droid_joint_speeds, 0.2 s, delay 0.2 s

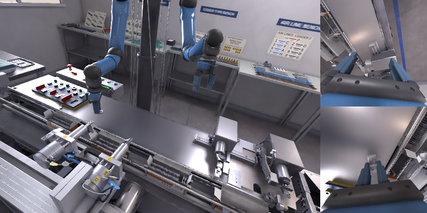R joints 18 18 80 0 -99 76, 525 -359 963, 0 0 -100, 100 -7 0, 21. L joints -5 39 87 0 -113 28, 661 161 1185, 21 -2 -98, -38 92 -10, 94. Torso joints 845. Base. Camera 1265 -220 1523, -78 23 -58, 20 97 12

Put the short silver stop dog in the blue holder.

[0.00, 0.00, 0.00, 0.00, 0.00, 0.00, 1.00, 0.00, 0.00, 0.00, 0.00, 0.00, 0.00, 0.00, 0.000, 0.000, 0.000, 0.00]
